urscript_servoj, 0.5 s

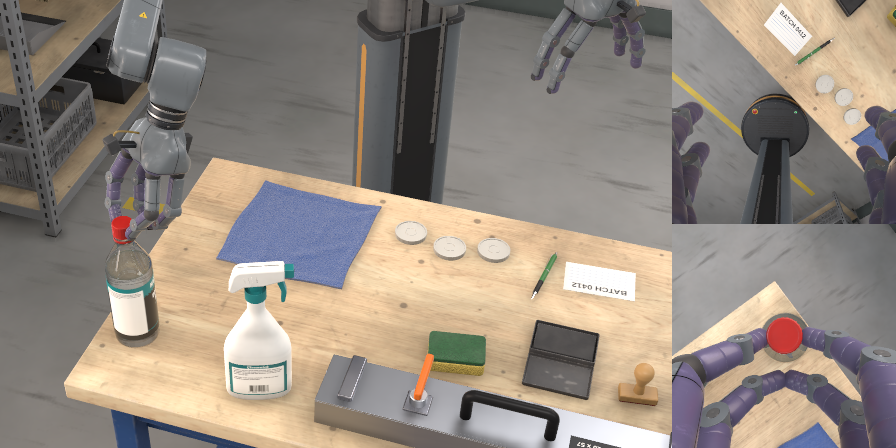R joints 21 116 -49 78 -78 58 -34, 420 -840 1138, 7 -37 -93, -99 -17 -1, 27, tips 22 -22 176, 22 24 176, -22 7 170, -22 -7 170. L joints 99 21 -81 87 -82 102 -23, 530 -61 1275, 0 0 -100, 0 -100 0, 151, tips 22 88 176, 22 -88 176, -22 -88 176, -22 88 176. Torso joints 779. Camera 1713 -1195 2252, -67 37 -65, 47 88 2
servoj([0.3580, 2.0193, -0.8509, 1.3604, -1.3665, 1.0142, -0.5944]) # right
rq_move(209) # right
set_thumb([0.022, -0.022, 0.176]) # right
set_index([0.022, 0.024, 0.176]) # right
set_middle([-0.022, 0.007, 0.170]) # right
set_ring([-0.022, -0.007, 0.170]) # right
servoj([1.7198, 0.3720, -1.4151, 1.5216, -1.4397, 1.7859, -0.3949]) # left
rq_move(0) # left
set_thumb([0.022, 0.088, 0.176]) # left
set_index([0.022, -0.088, 0.176]) # left
set_middle([-0.022, -0.088, 0.176]) # left
set_ring([-0.022, 0.088, 0.176]) # left
set_torso([0.779])

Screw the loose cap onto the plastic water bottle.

servoj([0.0379, 1.8102, -0.3707, 1.0317, -1.4116, 1.3801, -0.1381]) # right
rq_move(234) # right
set_thumb([0.022, -0.002, 0.168]) # right
set_index([0.022, -0.005, 0.164]) # right
set_middle([-0.022, -0.004, 0.165]) # right
set_ring([-0.022, 0.004, 0.164]) # right
servoj([1.7200, 0.3702, -1.4152, 1.5192, -1.4394, 1.7862, -0.3955]) # left
